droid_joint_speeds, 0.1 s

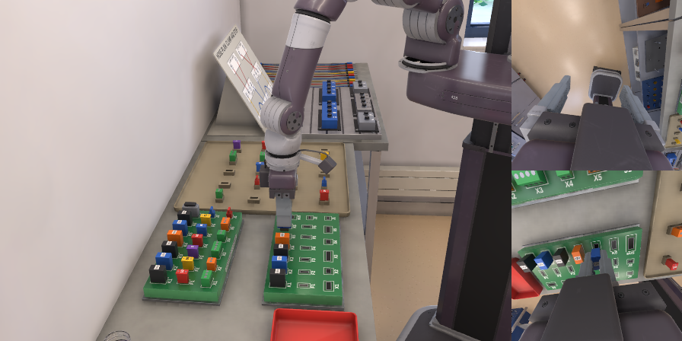R joints 16 57 10 89 0 25 45, 480 -310 77, -1 0 -100, -87 -49 1, 15. L joints 1 41 14 83 0 42 -1, 524 195 193, 0 0 -100, 0 -100 0, 94. Torso joints 833. Base. Camera 1205 176 644, -70 -54 -46, -59 81 -4

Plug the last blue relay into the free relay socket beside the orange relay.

[-0.01, 0.06, 0.01, -0.06, 0.00, -0.01, 0.01, 1.00, 0.00, 0.01, 0.00, -0.01, 0.00, 0.00, 0.00, 0.00, 0.000, 0.000, 0.000, 0.00]
